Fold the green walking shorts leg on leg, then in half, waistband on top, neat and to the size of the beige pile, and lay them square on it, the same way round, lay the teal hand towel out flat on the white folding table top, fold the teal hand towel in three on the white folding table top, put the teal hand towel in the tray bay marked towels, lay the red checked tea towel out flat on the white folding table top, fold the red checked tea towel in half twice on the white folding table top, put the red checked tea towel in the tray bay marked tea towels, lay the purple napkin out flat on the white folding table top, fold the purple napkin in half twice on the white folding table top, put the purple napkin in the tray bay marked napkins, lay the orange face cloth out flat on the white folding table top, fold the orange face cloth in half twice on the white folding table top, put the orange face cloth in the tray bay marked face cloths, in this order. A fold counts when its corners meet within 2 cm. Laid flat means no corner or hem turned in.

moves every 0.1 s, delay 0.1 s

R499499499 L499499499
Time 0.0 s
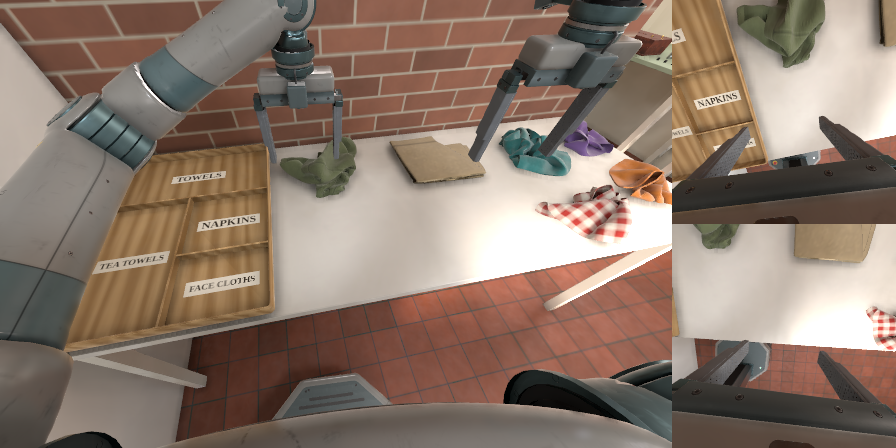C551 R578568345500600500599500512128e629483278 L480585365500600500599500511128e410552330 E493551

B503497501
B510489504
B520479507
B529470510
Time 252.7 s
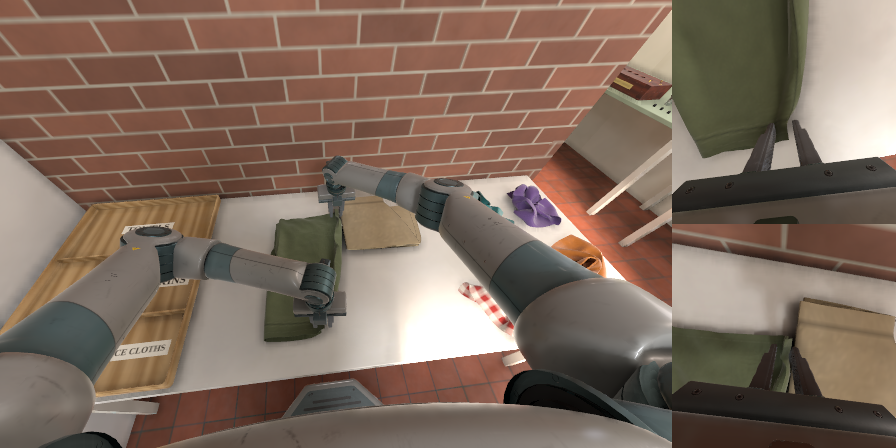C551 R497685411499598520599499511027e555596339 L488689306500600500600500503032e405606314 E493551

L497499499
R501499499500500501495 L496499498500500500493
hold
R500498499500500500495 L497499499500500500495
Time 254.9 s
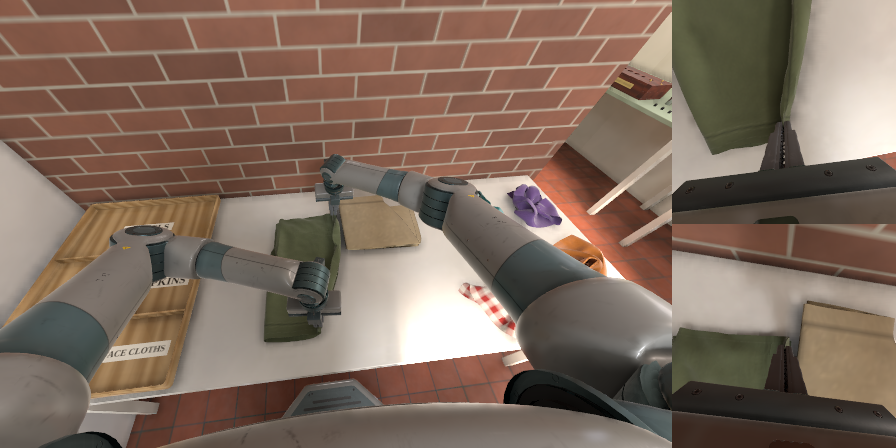C551 R494681410497597523599500511002e557595339 L484686305500600500600500503003e402605313 E493551

R474461495506500501500e496483507 L485476497e483482502
R474461495506500501500 L484476497500500500500e482482502
R473460494506500501500 L483476497e481483500
R472462494505500501500 L482478496e481484499
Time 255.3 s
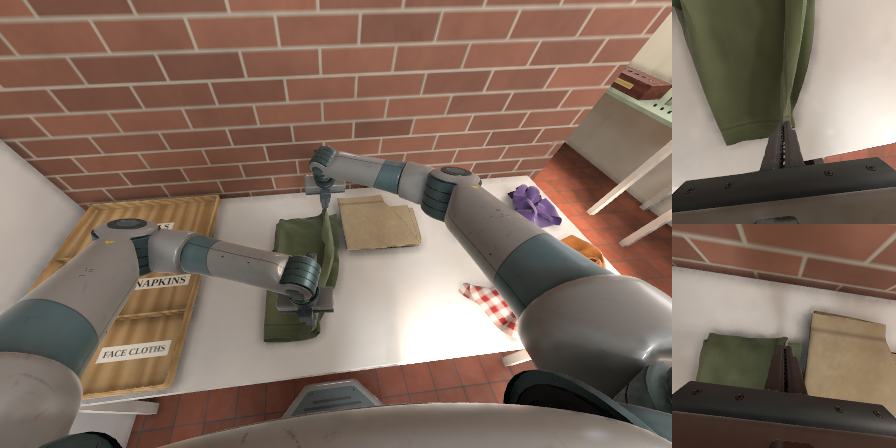C551 R486669409496595530599501511002e558590341 L480678304501600500600500503003e397600313 E493551

R471463494504500501500 L482479496
R469465494 L482480497
R469465494502500500500 L481481497
R467466494 L481481496
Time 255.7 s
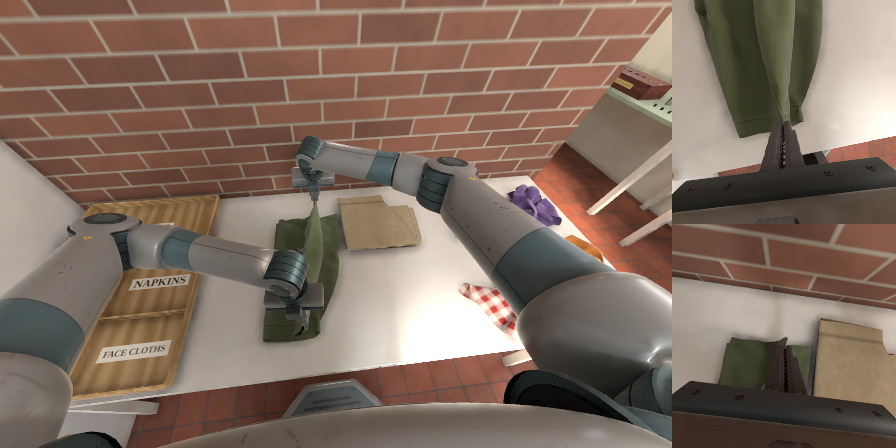C551 R475657408495594534599501511002e552584343 L473671303500600500600500503003e390594312 E493551

R467468493 L480481496
R465468493 L480482495
R464468493 L479483495
R462469493e461480499 L478484496
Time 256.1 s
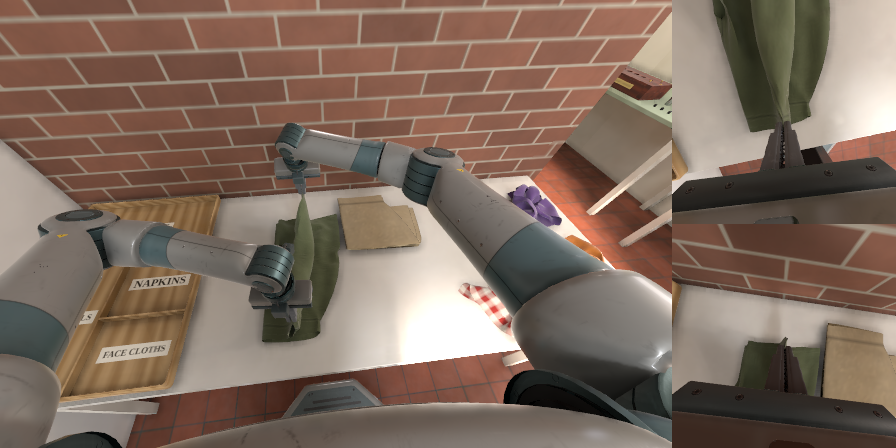C551 R465647406495594534599501511002e543579343 L467666302500600500600500503003e383590310 E493551

R461469494 L477484497
R461471493 L476484496
R461472492 L477485495
R467477493 L480487495
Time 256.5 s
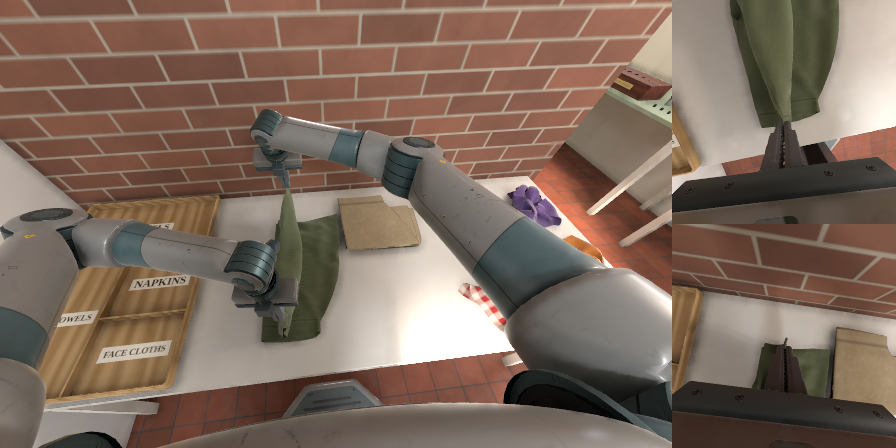C551 R454640405496594534599501511002e534575343 L460662302501600500600499503003e377587308 E493551

R474482495 L484489496
R485488497
hold
R499497499
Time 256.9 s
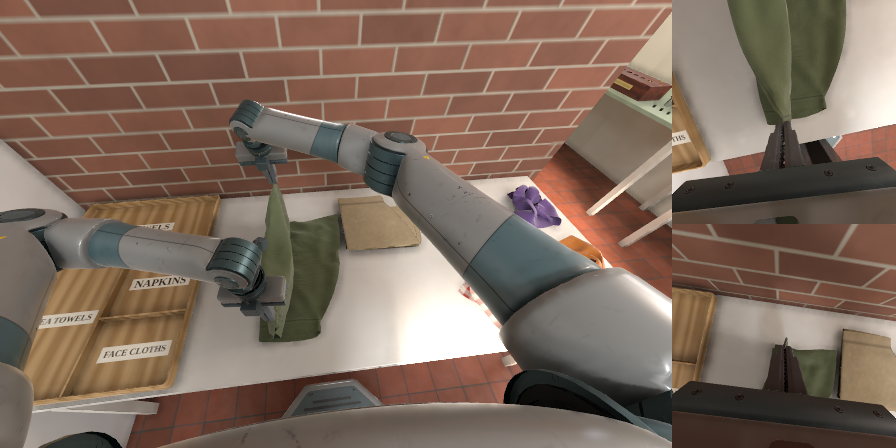C551 R446635403496594534599501511002e525571341 L456659301501600500600499503003e372584305 E493551

hold
hold
hold
hold
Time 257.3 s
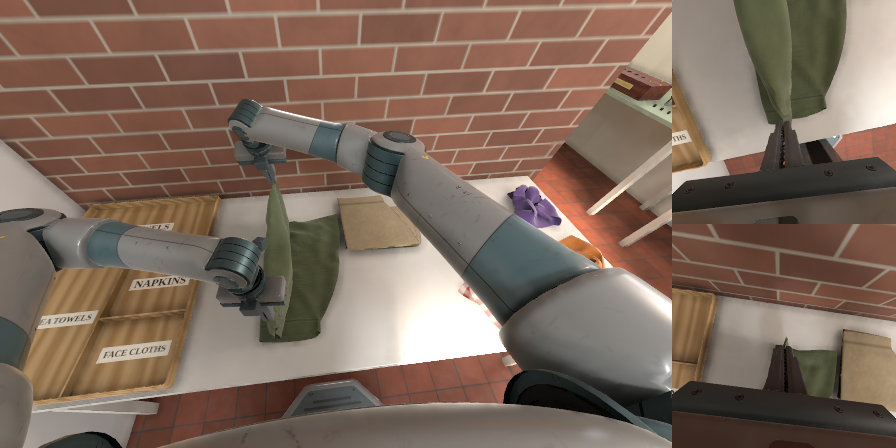C551 R445634403495594534599501511002e524571341 L455659301500600500600500503003e371583304 E493551

hold
hold
R503498499 L502499498
hold
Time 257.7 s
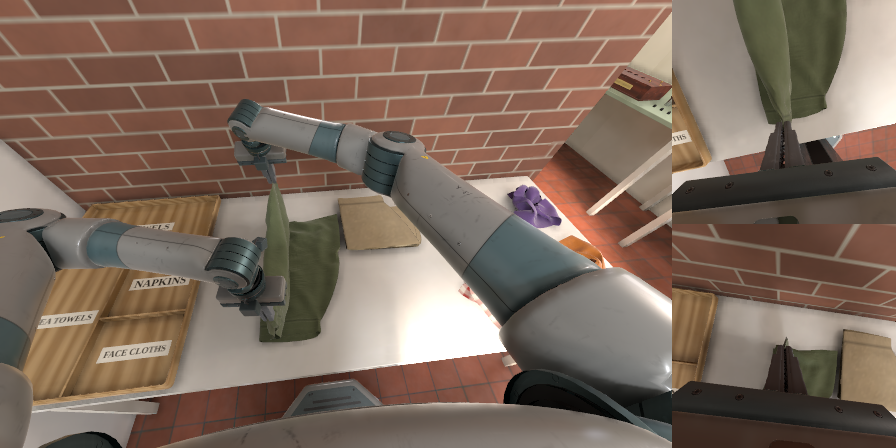C551 R445634403495594534599501511002e524571341 L455659301500600500600500503003e371583304 E493551

hold
hold
R501499499
hold
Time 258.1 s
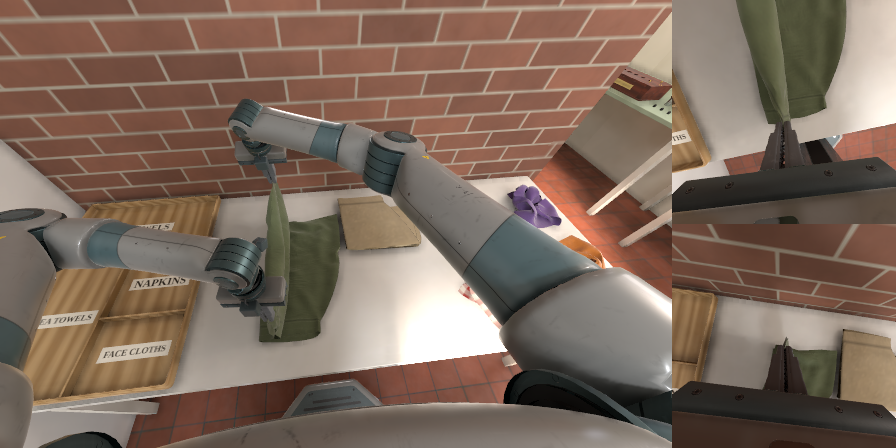C551 R446634403495594534599501511002e525571341 L455659301500600500600500503003e372584304 E493551

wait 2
R509501500499499501500 L505501500
R516505501498499503500 L509503501e507501506
R525510503497499505500 L514506502e512504509
R531514503497499507500 L518507502e516506511
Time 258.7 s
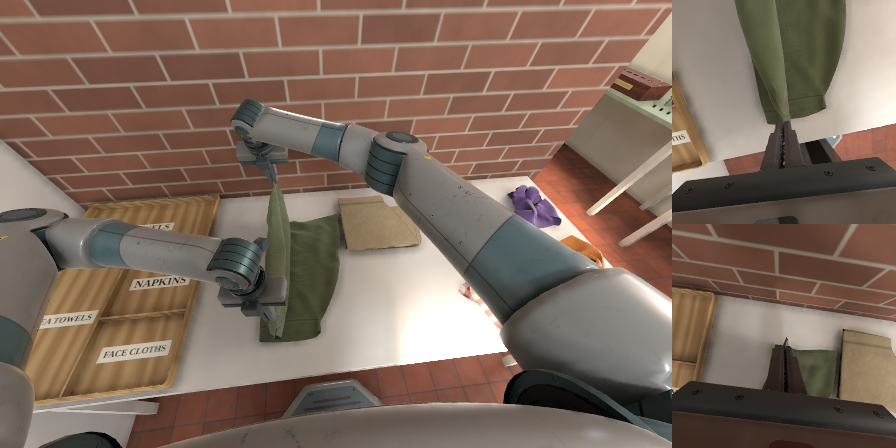C551 R447635404495594534599502512002e527571341 L456660301500600500600500503003e373584305 E493551

R535516502497499508500 L520509502
R536517501496499508500e546517505 L521510502
R535517501496499508500e544516503 L520511501
R533517502496498508500 L520511501
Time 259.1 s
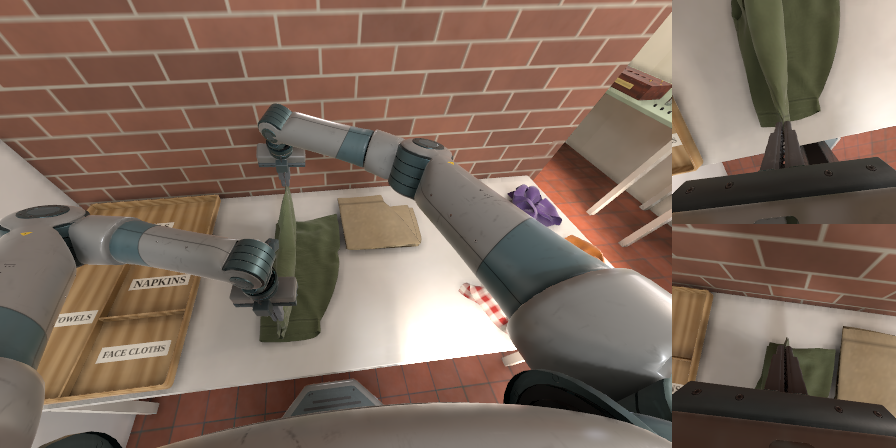C551 R458640405486594530599511513002e544577344 L462662302500600499600500503003e379587309 E493551

R532519501496498508500 L519512501
R532520502496498508500 L519513501
R531522503497499508500 L518514501500500503500
R530523503497499508500 L518514501500500505500
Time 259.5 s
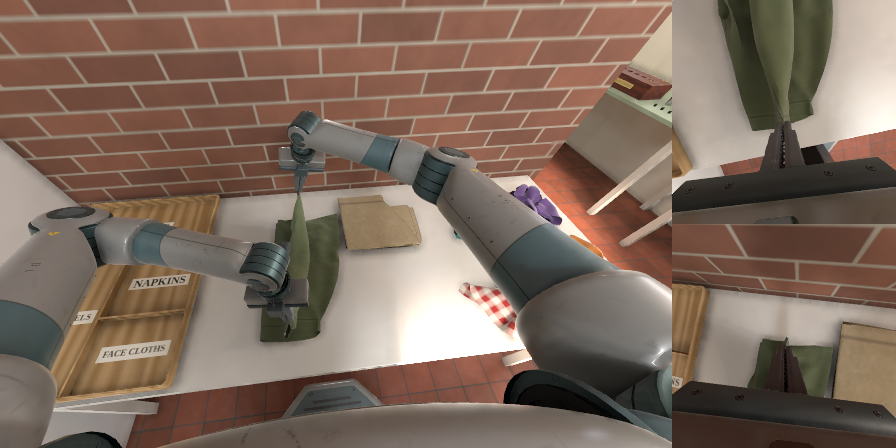C551 R468646406478594525597519514002e556583343 L468666302500600499600500503003e386591312 E493551

R529524503497499508500 L518514502500500507500
R528525502497499508500 L517514502499500508500
R526526502498499509500 L515515501499500509500
R525529501498499508500 L513515500499500509500
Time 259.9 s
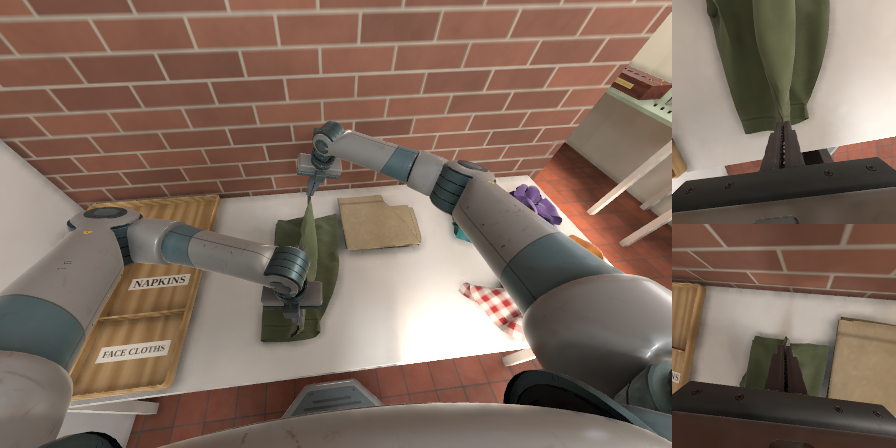C551 R476654407469593522595528514002e566590340 L473671303493600499600507503003e396594316 E493551

R523530501498498509500 L512515499500500509500
R521531501498498508500e517520489 L512515499500500508500
R521532501498499508500e513519489 L511516500500500507500
R519532501498499507500e509519489 L510517500500500505500
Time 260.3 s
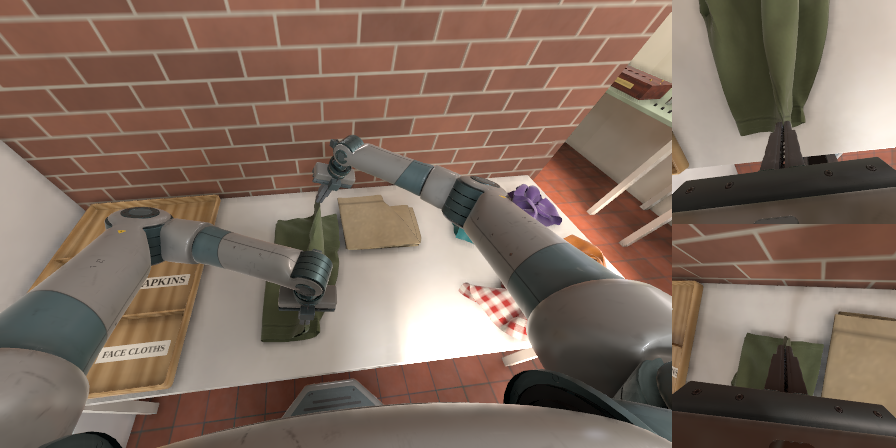C551 R482663408462590519592536515002e571595338 L476675303484599498599516503003e404597318 E493551

R518534501497499507500e504520489 L508517500
R516537500497499507500e499521490 L508517499
R514539500497499506500 L507516499
R512539501498499506500 L508516500500500500500
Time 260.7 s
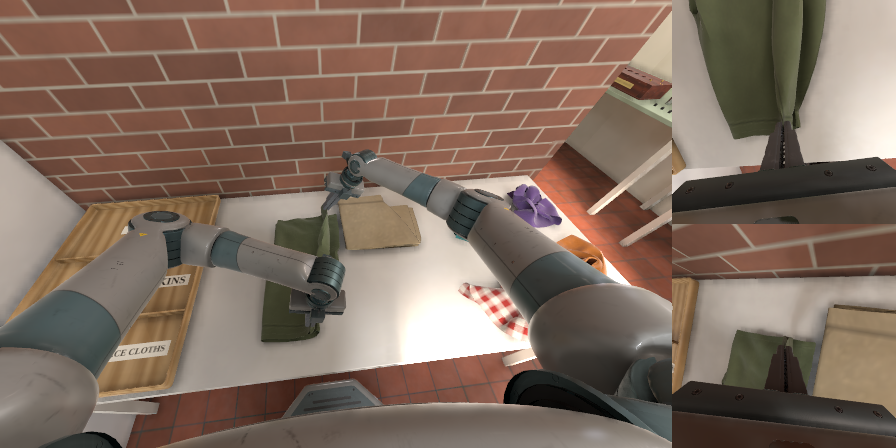C551 R489675408454587515588544515002e574603333 L479682304480598498598520503003e411601318 E493551

R509533501498499505500 L506514500
R507525501499500504500 L504511499
R504515500 L501507499
R502507499500500501500
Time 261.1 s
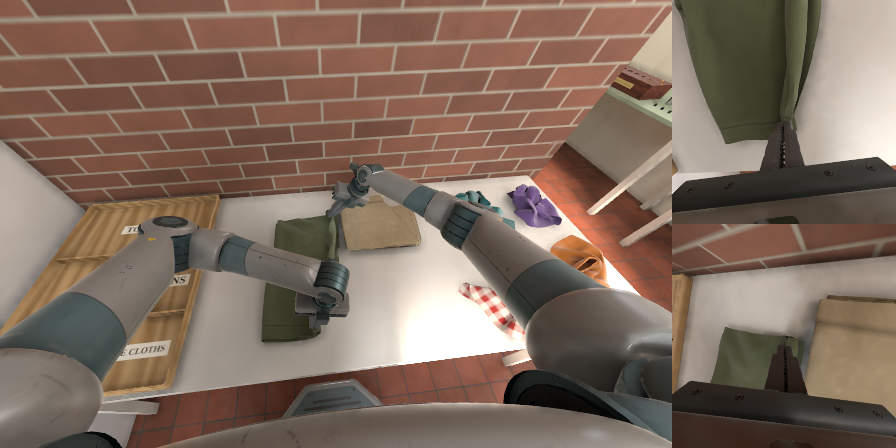C551 R492686409449585513586549514002e571607331 L481686304480598497598520503003e413604317 E493551

hold
hold
hold
hold
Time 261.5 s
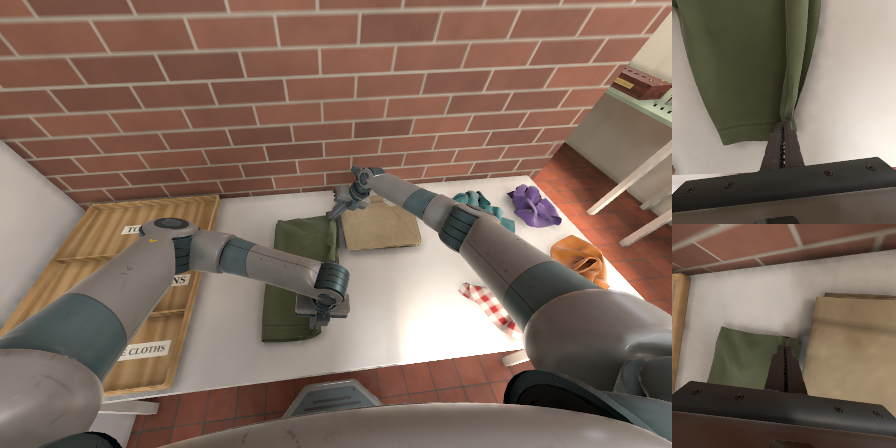C551 R492687409448585513585550514002e571608331 L481687304480598497598520503003e413604317 E493551

hold
hold
R499498499 L499499499
R498498499
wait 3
R500499498
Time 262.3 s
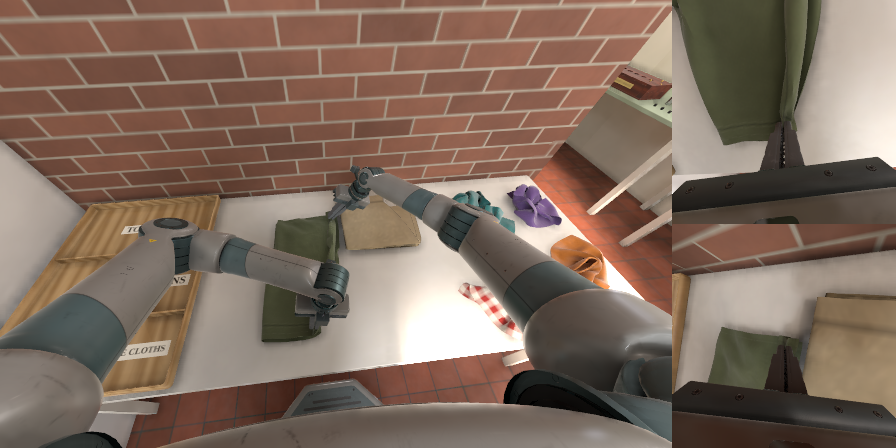C551 R492687409448585513586550514002e571608331 L481687304480598497598520503003e413604317 E493551

hold
R500499498500500500514 L499499500500500500514
R500499499500500500506 L499499500500500500505
R499498499 L499499500500500500510
R499498499500500500510
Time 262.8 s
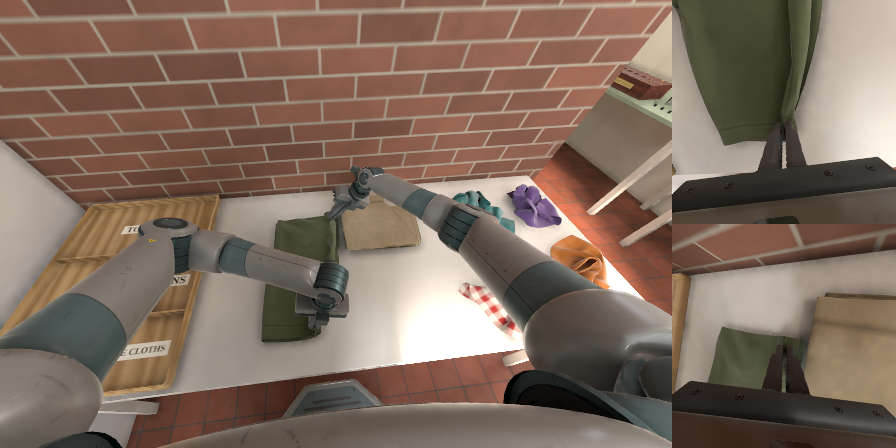C551 R492687409448585513586550514006e571608331 L481687304480598497598520503011e413604317 E493551

R499496498500500500516 L499498500500500500508
R502492498 L500495500e501494504
R505489498500500500505 L500490500500500500506
R509481499 L501480499
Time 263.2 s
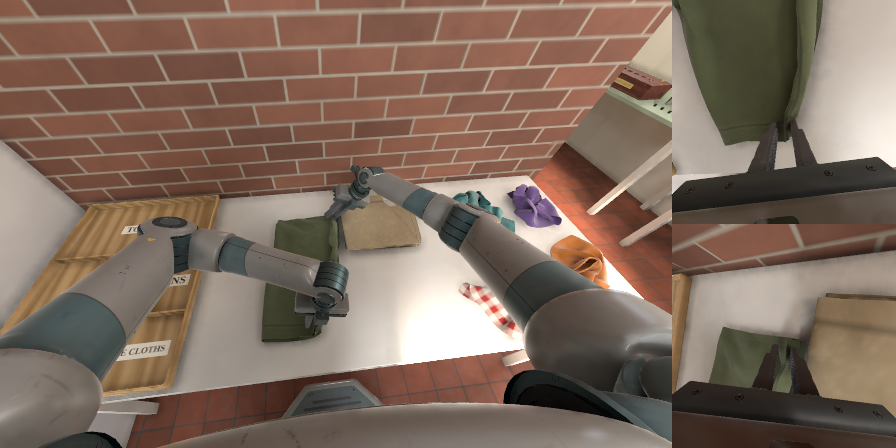C551 R492685409449585512586550514027e572607331 L481686304480598497598520503030e413603318 E493551

R512475498500500500503 L501472498500501500503
R512471495501500497500 L499469498500503498500
R509471492502501493503 L495471498500506496503
R506473489503501490500 L487474497500508494500
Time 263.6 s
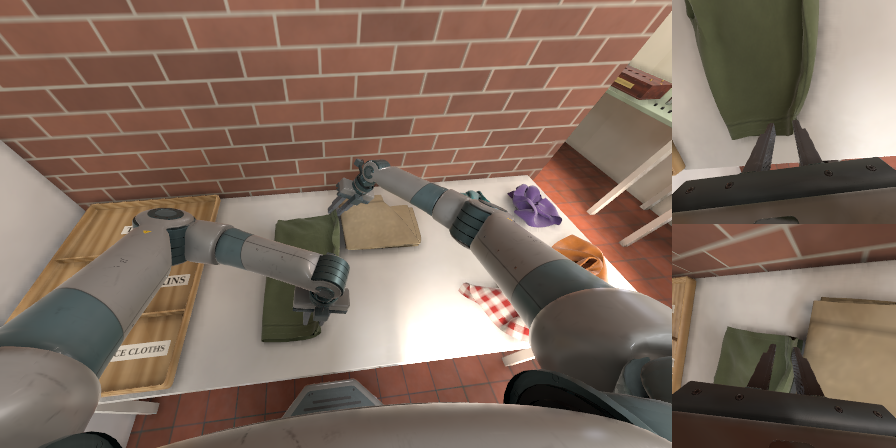C551 R495679409450585513586549515033e577605331 L481678304481598498598519501036e412599319 E493551

R505474487503502488500e511479508 L478475496500510492503
R504475486503502488500 L468476495500510491500
R503475485503502488505 L459476494500511491504
R503476484503501487500 L448478492500511491500
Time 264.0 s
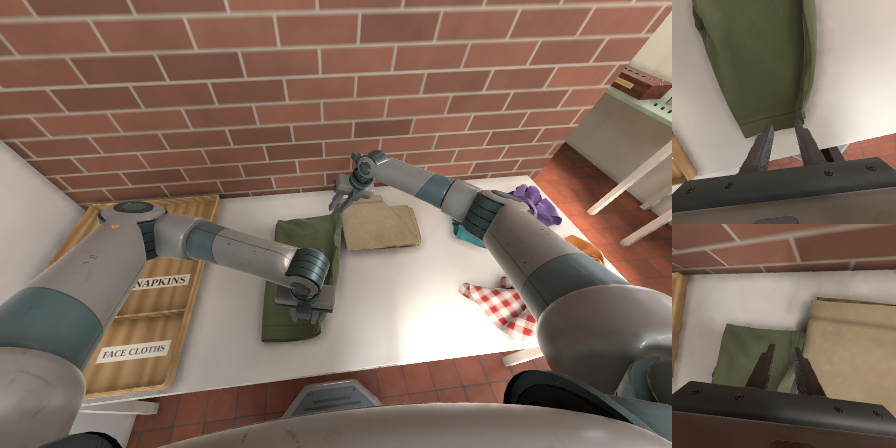C551 R497670405462591517592536514038e583598333 L473670303490600500599510490043e397592317 E493551

R503477483503501487500 L442481491499511492500e420470466
R502480484503501489500 L444484490499509493500e425471462
R500485486502501491500 L452487491500507494500e438474464
R500490491 L469492493e459483474
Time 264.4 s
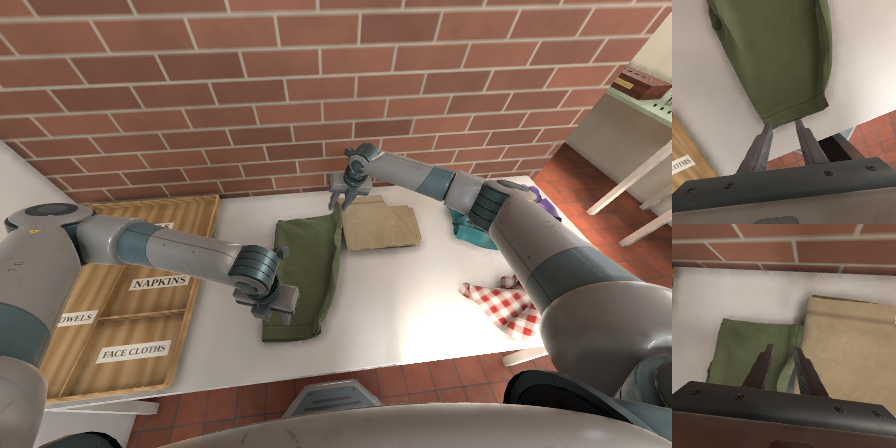C551 R498665401473594521596524514038e584594335 L458665301498600500598502480043e379586309 E493551

R500495494500501497505 L484495496500502498504e478491485
L494498498
R501499498500500500500 L499499499499501500497
R501499499500500500497
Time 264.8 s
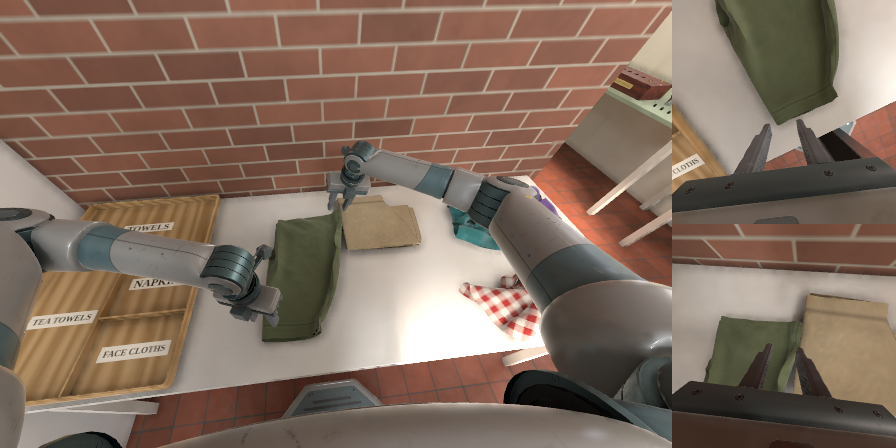C551 R498663399477595521597521513043e584593336 L452663300501600500597499477044e368581303 E493551

L500499499500500501500
hold
hold
hold
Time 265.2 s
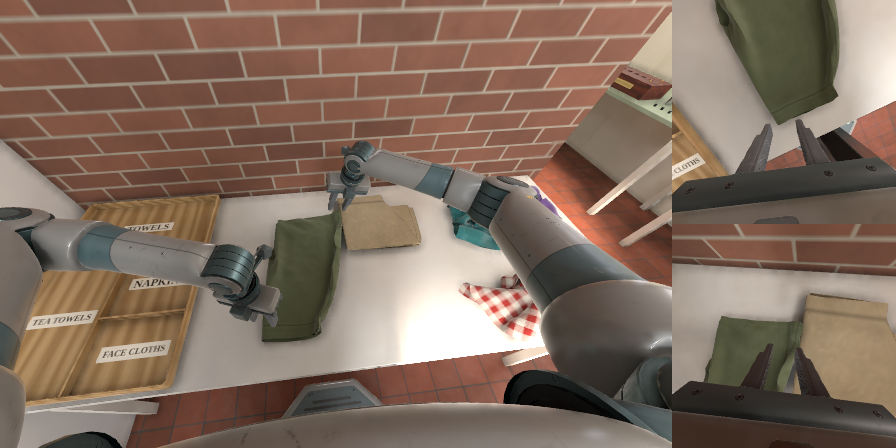C551 R498663399477595521597521513040e584592336 L451663300500600500597500477044e368581303 E493551

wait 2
R498500489499501499495
R496502478497503498487
R494504464494506496500
R492506455493508494492e490503501
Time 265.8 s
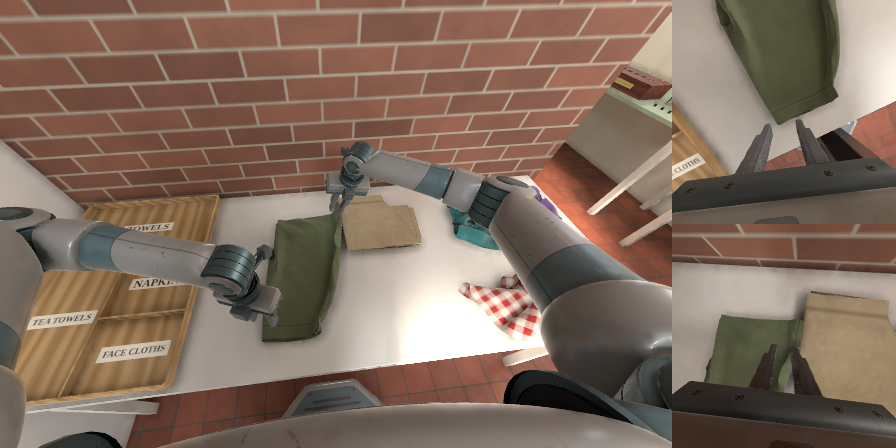C551 R497663397478595521597520512027e584593336 L451663300500600500597500477044e368581303 E493551

R490505449492509493500
R489504446491509493493
R489504444491509493500
R488505443491509492495
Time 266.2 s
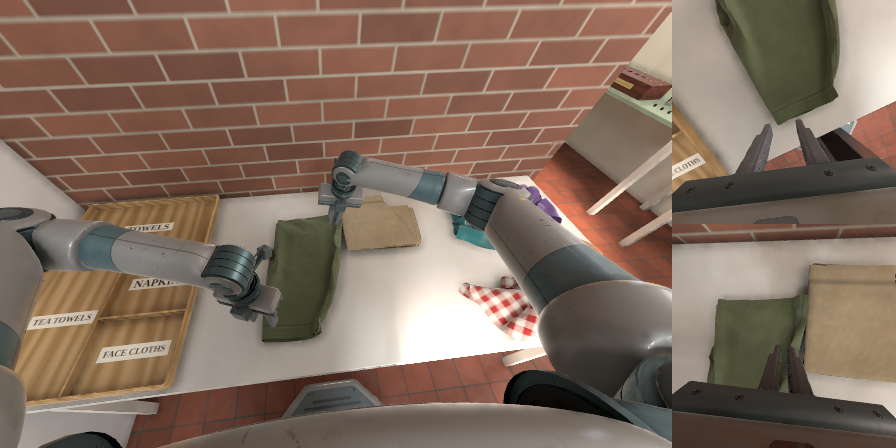C551 R495665382485598515599514502012e581594336 L451664300500600500597500477044e368581303 E493551

R488505443491509492500
R487505445491509493495
R489505452492508494500e480508500
R493505461493506495500
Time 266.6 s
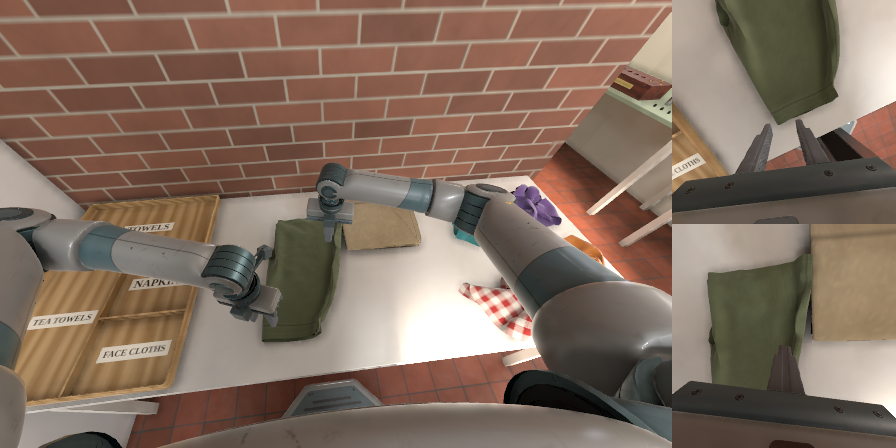C551 R490667363495600505599505490000e574599336 L451664300500600500597500477044e369581303 E493551

R496503475
R499502486497502498500
R500500494
hold
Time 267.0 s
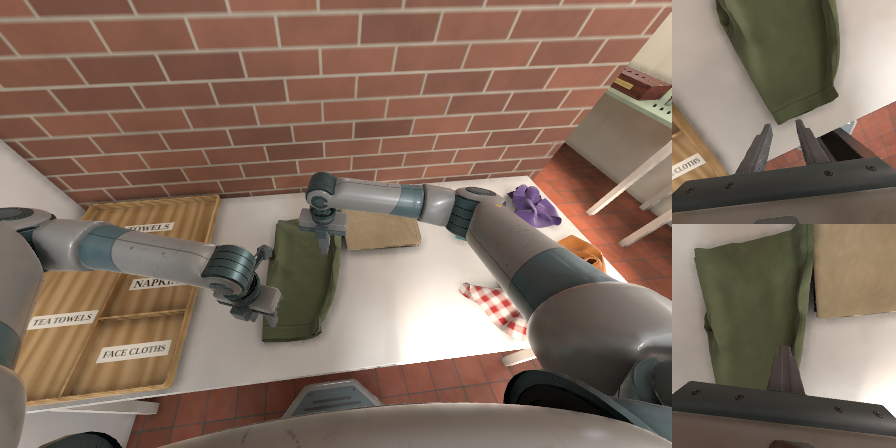C551 R489668356499600501599501485000e572599336 L451664300500600500597500477044e369581303 E493551

hold
hold
R496508501
R491518502
R487529503
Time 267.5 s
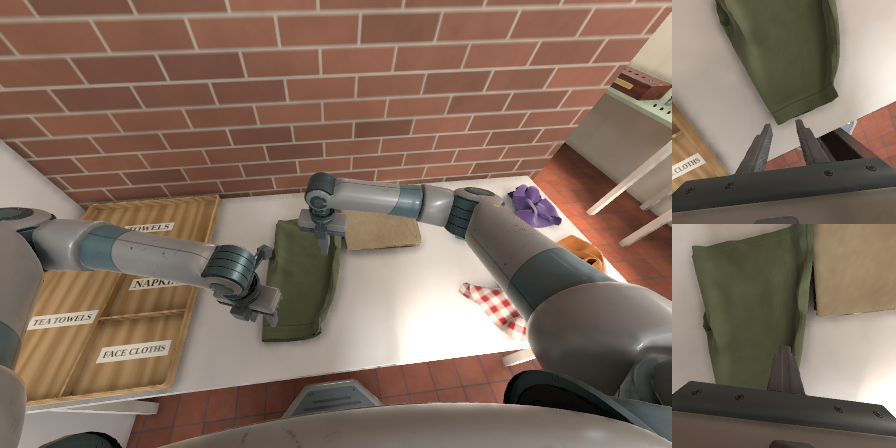C551 R488669355499600500599501485000e571600336 L451664300500600500597500477044e369581303 E493551

R486534504
R489536503
R494535501
R502532500
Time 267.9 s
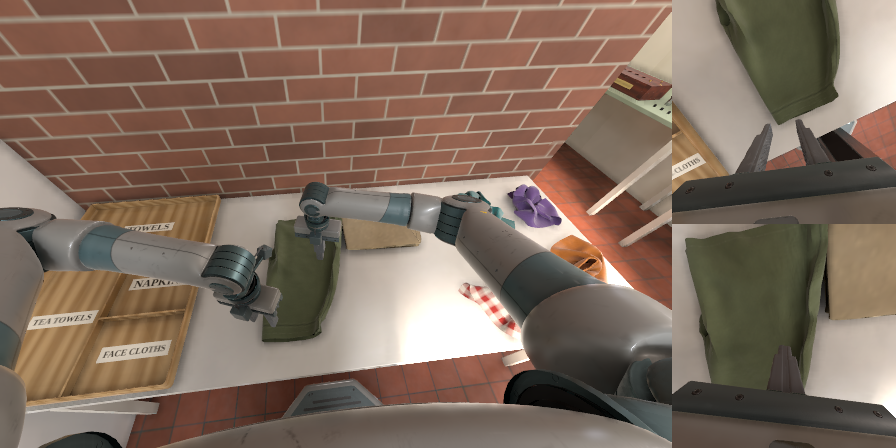C551 R484680357500600500599500485000e565606333 L452664300500600500597500477044e369581303 E493551

R508529499
R513520499
R516512497e511503497
R519506497
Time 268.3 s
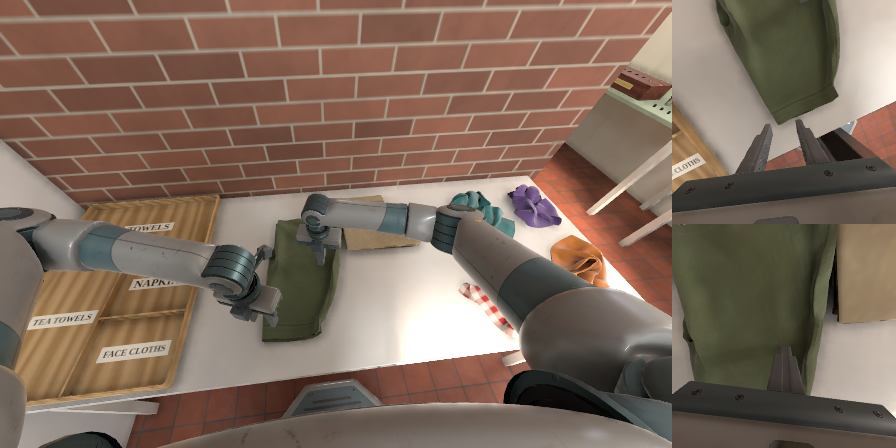C551 R485688357500600500599500485000e566609331 L451664300500600500597500477044e369581303 E493551

R521503497
R523502496
R524501496
R524500496
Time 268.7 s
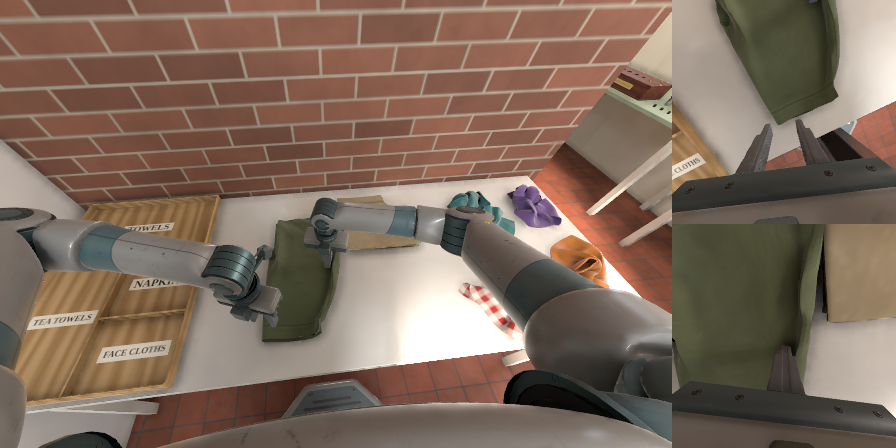C551 R491690356499600500599501485000e572609330 L451664300500600500597500477044e369581303 E493551

R523500497
R523499497
R524499496500500499500
R523499496
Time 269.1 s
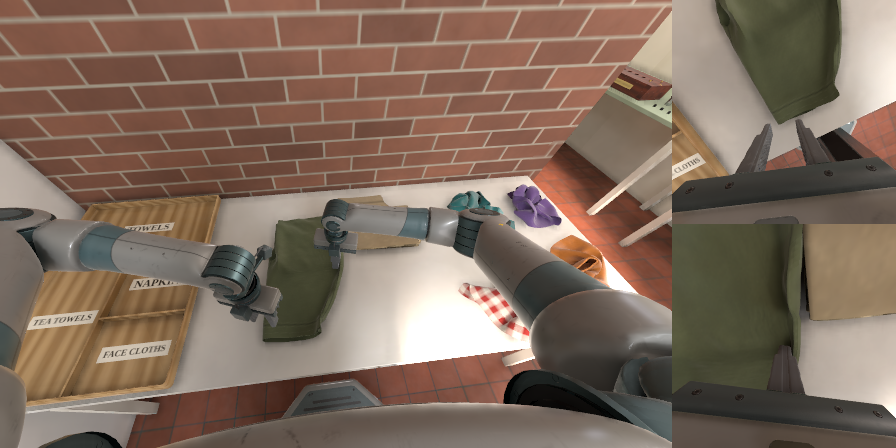C551 R498691355499600500599501485000e579609329 L451664300500600500597500477044e368581303 E493551

R521497496500500499514
R516492495500500500507
R512485492
R509474490500500500503e513487504
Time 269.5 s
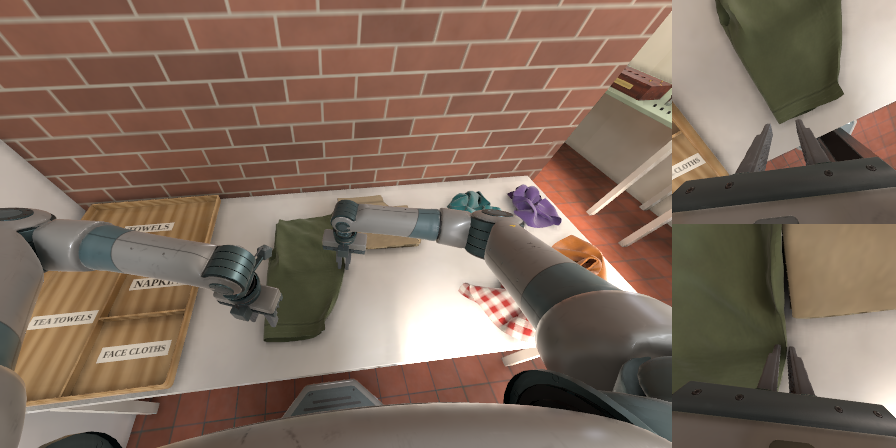C551 R505689354500600500599500485004e586608328 L451664300500600500597500477044e368581303 E493551

R507464487500500500509
R506461484500498500500
R503462480499497500509
R498466475499494500500
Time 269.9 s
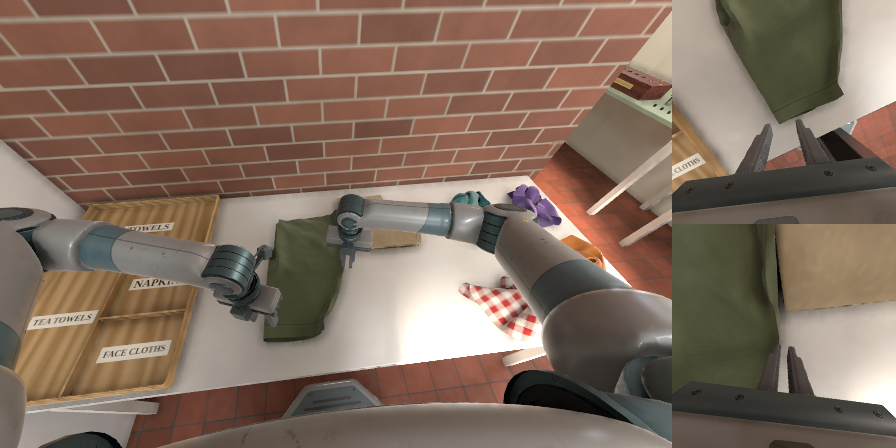C551 R507681351500600501599501485013e589604329 L451664300500600500597500477044e368581303 E493551

R491468472499491499509
R481471464500489500500
R473472457500488500509
R466474451500488500500
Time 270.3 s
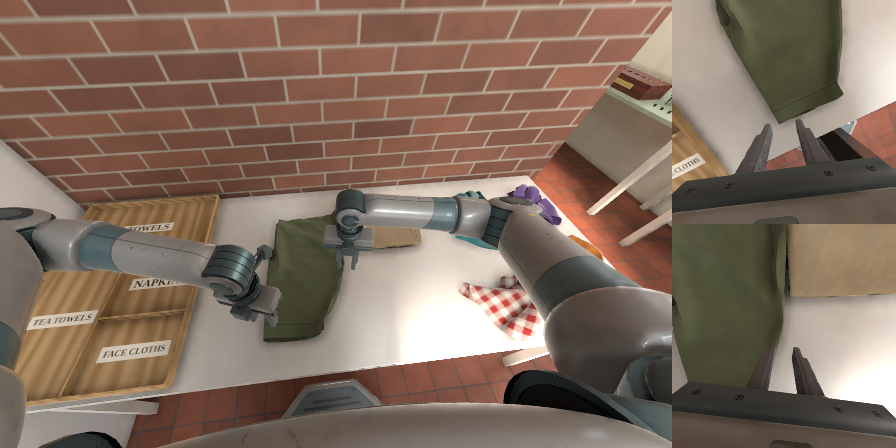C551 R505671343500600500600501493031e589601330 L451664300500600500597500477044e368581303 E493551

R461475450499487500504e459499512
R462480453499489499500e457500511
R467485461499491499500e460500509
R478491473
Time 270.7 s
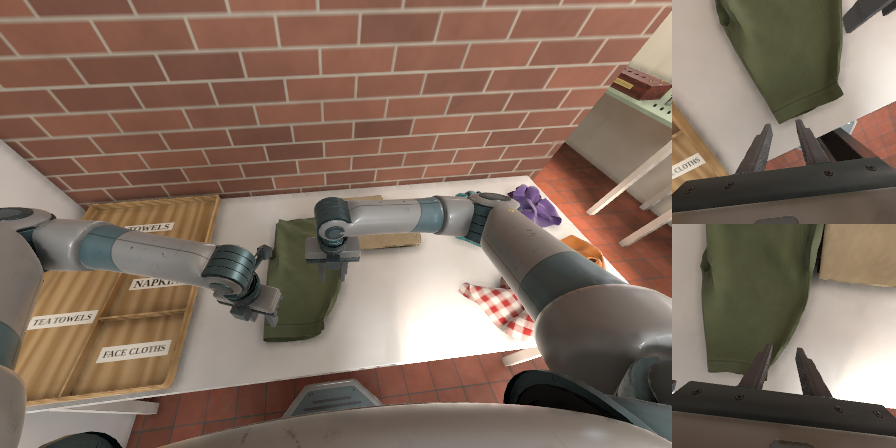C551 R492662327500600500600500508044e575601334 L451664300500600500597500477044e369581303 E493551

R488495485
hold
hold
hold
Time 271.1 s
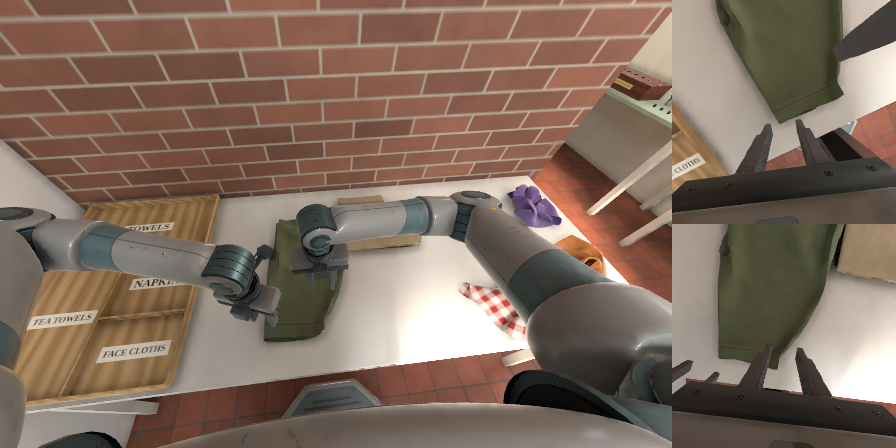C551 R488661322500600500599500511044e571601335 L451664300500600500597500477044e369581303 E493551

hold
hold
R501499499
hold
R502499499
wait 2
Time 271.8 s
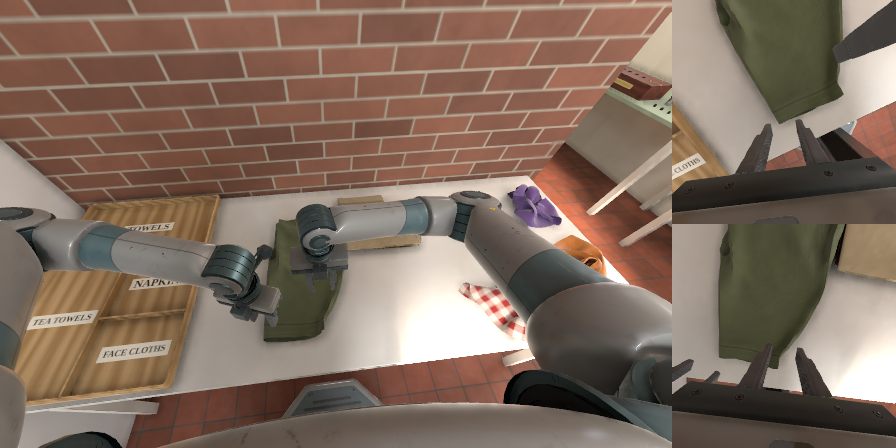C551 R488661322500600500599500511044e571601335 L451664300500600500597500477044e369581303 E493551

hold
R501500499 B501501500
B505508500
B512521500
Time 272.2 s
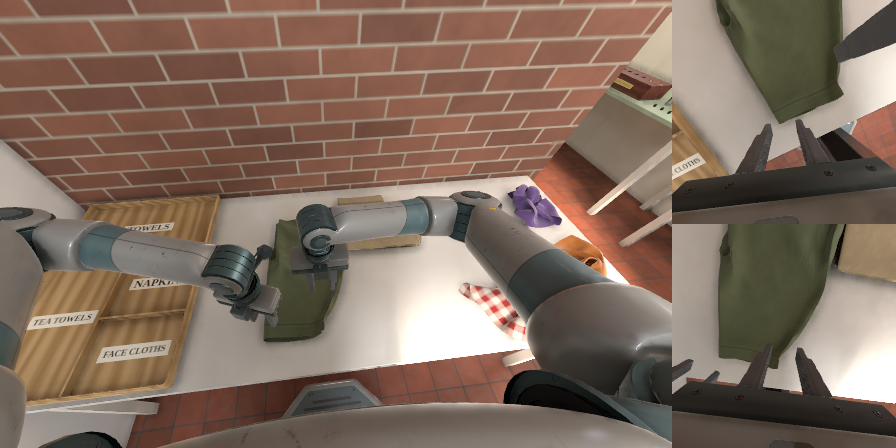C551 R488661322500600500599500511044e571601335 L451664300500600500597500477044e368581303 E493551

B519534500
B523542500
B524543501
B520537501
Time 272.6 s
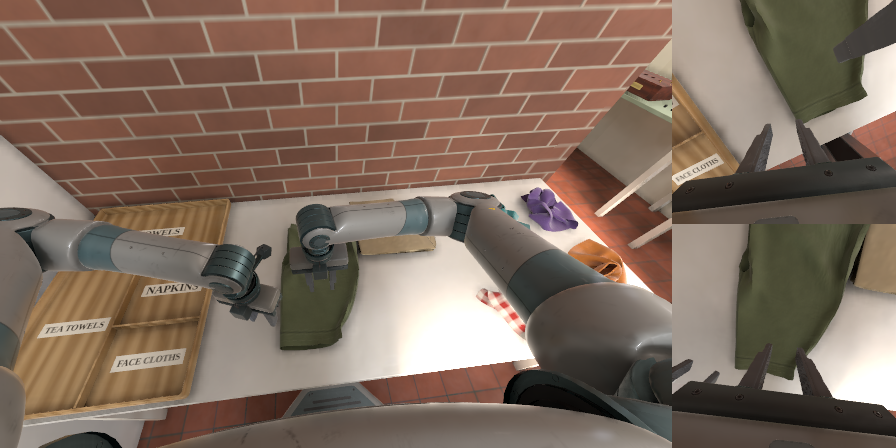C551 R488661322500600499599500511044e574601334 L451664301500600500597500477044e371581302 E493551

B513524500
R507497497501500501500
hold
hold
